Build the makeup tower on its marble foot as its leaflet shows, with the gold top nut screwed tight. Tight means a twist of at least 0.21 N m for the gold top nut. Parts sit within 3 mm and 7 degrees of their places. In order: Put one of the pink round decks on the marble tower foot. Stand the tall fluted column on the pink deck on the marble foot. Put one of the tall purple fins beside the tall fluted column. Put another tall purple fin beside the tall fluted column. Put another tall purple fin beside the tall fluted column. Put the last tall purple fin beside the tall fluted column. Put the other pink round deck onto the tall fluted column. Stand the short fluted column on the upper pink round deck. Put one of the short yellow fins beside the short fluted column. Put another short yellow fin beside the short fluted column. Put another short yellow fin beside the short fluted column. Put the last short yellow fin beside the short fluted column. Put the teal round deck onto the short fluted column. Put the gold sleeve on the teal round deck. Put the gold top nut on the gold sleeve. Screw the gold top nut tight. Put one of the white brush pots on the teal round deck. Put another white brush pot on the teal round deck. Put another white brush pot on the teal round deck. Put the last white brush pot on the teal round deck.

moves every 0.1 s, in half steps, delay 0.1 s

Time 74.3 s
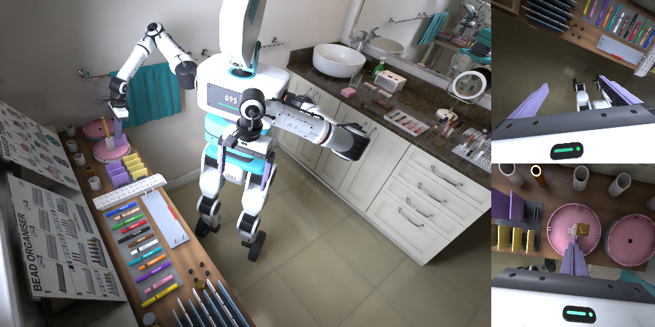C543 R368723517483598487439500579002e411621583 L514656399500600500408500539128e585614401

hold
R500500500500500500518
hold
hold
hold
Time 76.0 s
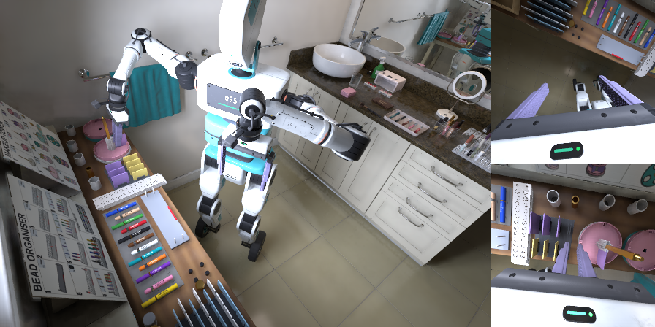C543 R378711488484598487440500580020e395626569 L514656399500600500408500539128e585614402

R494532438
R499528470
R499522492
R500516500
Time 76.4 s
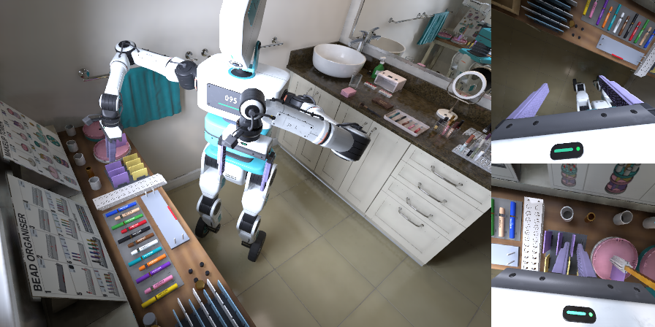C543 R377717473484598488440500580020e385633554 L514656399500600500408500539128e585614402

R500508500
R500502500
hold
hold
R500512500
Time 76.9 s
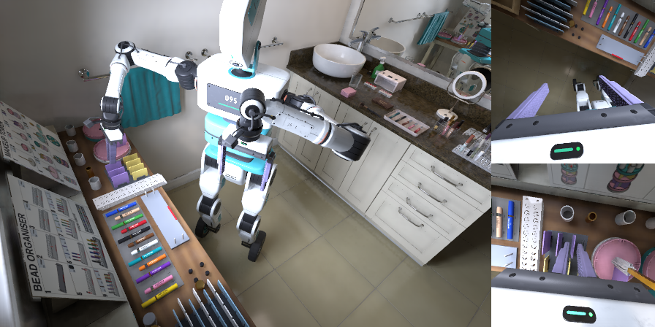C543 R377719473483598487440500580020e385633554 L514656399500600500408500539128e585614402

R498524499
R498530499
R500530500
R500522500
